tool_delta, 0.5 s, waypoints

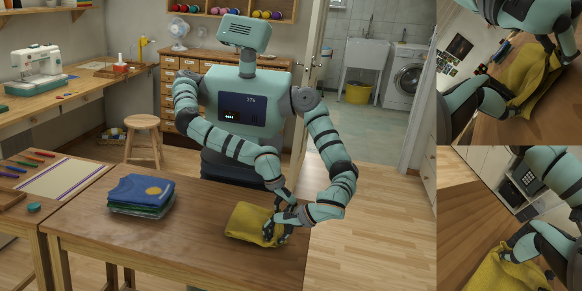R 238 672 1004, -16 98 6, 94 17 -29, 2, tips 11 27 105, 15 40 105, 3 43 106. L 201 671 887, -20 98 6, 93 21 -29, 15, tips 12 -25 105, 18 -50 107, 3 -56 105. Base. Camera 689, 2 40 92, 100 -5 0

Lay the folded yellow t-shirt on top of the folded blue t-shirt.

R499500502498500500498t503518494i501490496m501494497 L499506494505500500528t501514500i499483498m500488500 B500500500
